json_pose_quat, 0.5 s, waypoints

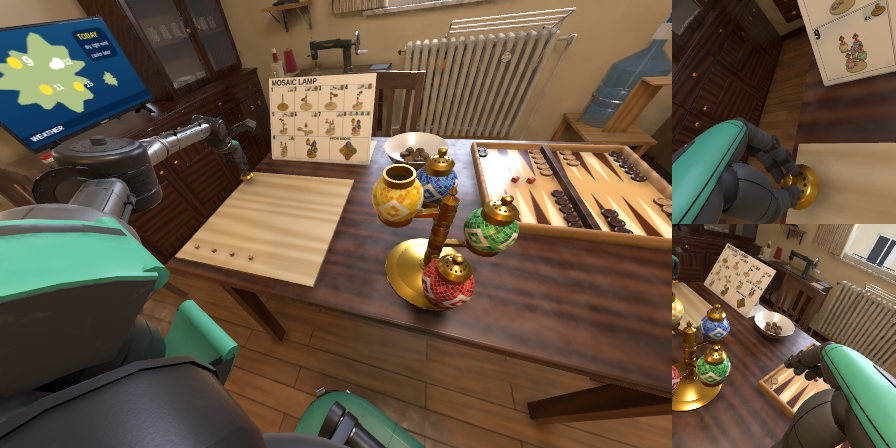R 512 -229 346, -10 37 -92, 73 66 19, 96, tips 15 -12 123, 21 106 124, 4 106 125, -13 107 122, -28 104 102. L 511 766 66, 0 0 -100, -59 -80 0, 8, tips 15 -36 124, 24 -59 125, 6 -59 125, -10 -40 61, -21 -39 55. Base. Head 35 37. Camera 154 51 474, 52 46 -72, 57 -81 -11
{"right": {"position": [0.512, -0.229, 0.346], "rotation": [0.120, -0.385, -0.902, -0.154], "gripper": 0.096, "thumb": [0.015, -0.012, 0.123], "index": [0.021, 0.106, 0.124], "middle": [0.004, 0.106, 0.125], "ring": [-0.013, 0.107, 0.122], "little": [-0.028, 0.104, 0.102]}, "left": {"position": [0.511, 0.766, 0.066], "rotation": [0.001, 0.950, -0.312, 0.001], "gripper": 0.008, "thumb": [0.015, -0.036, 0.124], "index": [0.024, -0.059, 0.125], "middle": [0.006, -0.059, 0.125], "ring": [-0.010, -0.040, 0.061], "little": [-0.021, -0.039, 0.055]}, "base": [0.000, 0.000, 0.000], "head": [0.619, 0.647]}

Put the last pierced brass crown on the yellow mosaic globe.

{"left": {"position": [0.510, 0.767, 0.083], "rotation": [0.001, 0.950, -0.312, 0.000], "gripper": 0.000, "thumb": [0.016, -0.046, 0.121], "index": [0.023, -0.054, 0.123], "middle": [0.006, -0.054, 0.123], "ring": [-0.010, -0.041, 0.057], "little": [-0.021, -0.040, 0.053]}}
